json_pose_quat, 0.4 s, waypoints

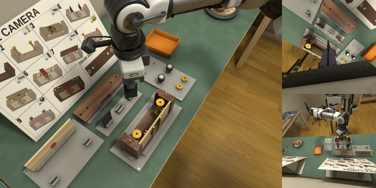R 664 245 168, 0 0 -100, 92 -39 0, 3. Camera 381 416 636, 43 -31 -85, -58 -81 1
{"arm": {"position": [0.664, 0.245, 0.168], "rotation": [0.000, 0.835, 0.551, 0.001], "gripper": 0.003}}

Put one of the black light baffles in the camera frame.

{"arm": {"position": [0.627, 0.213, 0.168], "rotation": [0.001, 0.945, 0.327, -0.001], "gripper": 0.000}}
